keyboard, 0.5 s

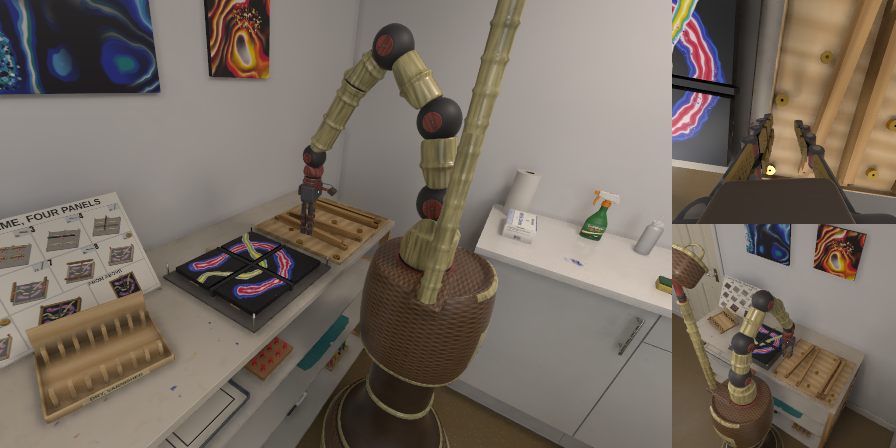R -47 566 1090, -1 100 0, 32 0 95, 34. Base. Camera 1515, 5 45 89, 99 -10 0

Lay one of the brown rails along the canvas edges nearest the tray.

> d56 w47 e15
